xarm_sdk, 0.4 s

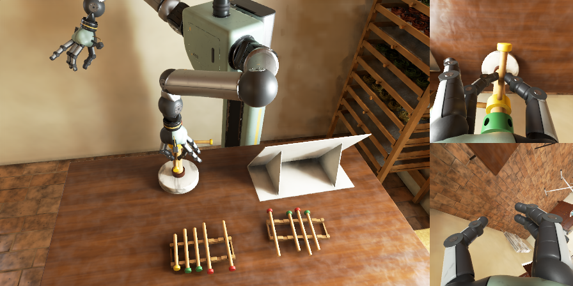R 537 -295 403, 50 0 -87, 82 31 47, 48, tips 0 -34 145, 23 32 146, 0 31 147, -23 102 129. L 426 210 219, -1 0 -100, 84 -55 -1, 6, tips 0 13 144, 23 -83 143, 0 -11 147, -23 -82 143. Base. Camera 832 913 1036, -47 -56 -68, -78 63 2
right.set_servo_cartesian([537.2, -294.8, 402.9, 151.6, 8.9, 106.1])
right.set_gripper_position(321)
right.move_thumb(0.0, -33.8, 144.5)
right.move_index(23.0, 31.9, 146.4)
right.move_middle(0.0, 31.4, 146.9)
right.move_ring(-23.0, 102.2, 129.1)
left.set_servo_cartesian([425.9, 210.1, 218.7, -179.6, 0.0, 56.8])
left.set_gripper_position(43)
left.move_thumb(0.0, 13.4, 144.4)
left.move_index(23.0, -83.4, 143.4)
left.move_middle(0.0, -10.6, 146.6)
left.move_ring(-23.0, -82.3, 143.5)
base.move(0.0, 0.0, 0.0)

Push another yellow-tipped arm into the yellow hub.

right.set_servo_cartesian([537.1, -294.6, 402.9, 151.6, 8.9, 106.1])
right.set_gripper_position(322)
right.move_thumb(0.0, -33.6, 144.5)
right.move_index(23.0, 31.7, 147.1)
right.move_middle(0.0, 31.8, 147.0)
right.move_ring(-23.0, 102.3, 129.0)
left.set_servo_cartesian([423.7, 207.8, 219.3, -179.6, 0.0, 56.7])
left.set_gripper_position(0)
left.move_thumb(0.0, 3.2, 140.5)
left.move_index(23.0, -88.0, 139.4)
left.move_middle(0.0, 5.9, 139.4)
left.move_ring(-23.0, -82.0, 143.7)
base.move(0.1, 0.0, 0.0)
